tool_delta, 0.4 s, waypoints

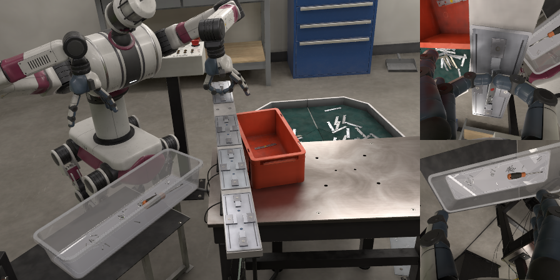R -440 597 1269, 0 100 0, 73 0 68, 126, tips 0 -75 145, 23 74 147, 0 74 147, -23 74 147. L -3 613 1385, 10 99 6, -99 10 -5, 0, tips 0 14 126, 23 -80 144, 0 -5 130, -23 -80 144. Camera 1045, -4 50 87, 100 8 0

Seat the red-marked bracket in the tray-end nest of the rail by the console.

R500500500t500500500i500500500m500500500r500500500 L500500502500500500525t500510503i500483490m500483501r500480487
